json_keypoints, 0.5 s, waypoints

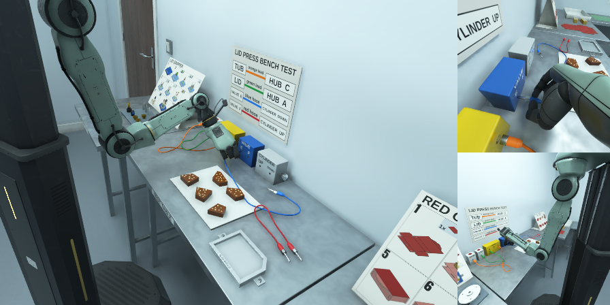R 511 -314 34, 44 -17 -88, -56 -82 -12, 1, tips 23 41 129, 25 67 131, 8 54 77, -14 51 68. Base. Camera -461 -766 641, 79 38 -49, 48 -88 8
{"arm": {"points": [457.8, -293.3, 139.2, 516.6, -305.6, 34.8, 505.0, -322.5, 32.3], "thumb": [22.5, 40.7, 129.2], "index": [25.0, 67.0, 130.7], "middle": [8.4, 53.9, 76.7], "ring": [-13.8, 51.2, 68.2]}, "base": [0.0, 0.0, 0.000]}

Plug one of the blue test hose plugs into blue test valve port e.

{"arm": {"points": [467.6, -296.6, 139.7, 526.4, -309.0, 35.3, 514.9, -325.7, 32.9], "thumb": [24.6, 53.8, 123.1], "index": [27.0, 55.0, 123.7], "middle": [8.4, 52.9, 76.5], "ring": [-13.8, 51.1, 68.3]}}
